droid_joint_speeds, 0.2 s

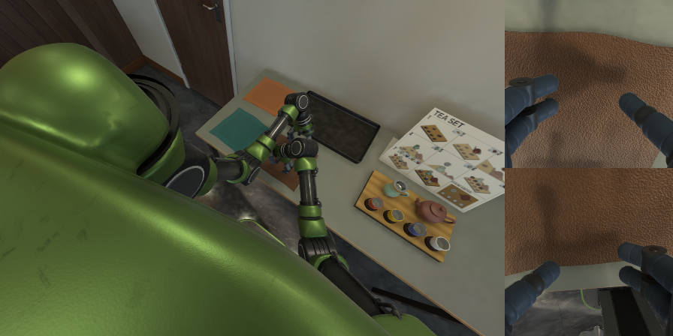R joints -40 15 93 29 -81 132, 441 152 78, 0 -2 -100, 1 -100 2, 50, tips 0 -34 145, 12 32 146, -12 34 147. L joints 0 24 79 40 -100 99, 612 152 78, 0 2 -100, 1 -100 -2, 52, tips 0 35 145, 12 -34 147, -12 -34 147. Torso joints 626. Base. Head 37 65. Camera 82 38 829, 33 25 -91, 61 -80 0

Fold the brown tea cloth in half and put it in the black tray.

[0.00, 0.02, 0.07, -0.01, -0.09, 0.05, 0.60, 0.000, 0.000, 0.000, 0.000, 0.000, 0.000, 0.000, 0.000, 0.000, 0.00, 0.02, 0.08, 0.01, -0.08, 0.06, 0.59, 0.000, 0.000, 0.000, 0.000, 0.000, 0.000, 0.000, 0.000, 0.000, -0.074, 0.000, 0.000, 0.00, 0.00, 0.00]
